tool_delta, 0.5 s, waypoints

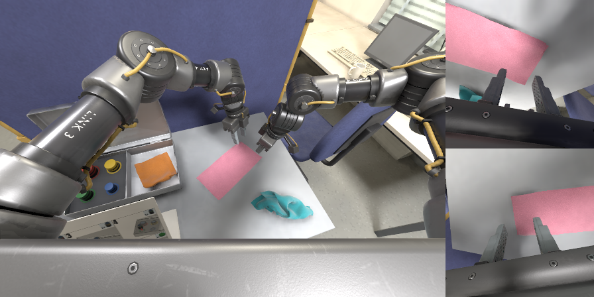R 160 562 388, -14 97 18, -63 5 -78, 43. L 71 561 433, 21 96 -16, 61 -1 79, 43. Base. Head 0 56. Camera 667, 0 83 56, 100 0 0

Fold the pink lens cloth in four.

R497499494503498518500 L498537496503497520500 B500500500
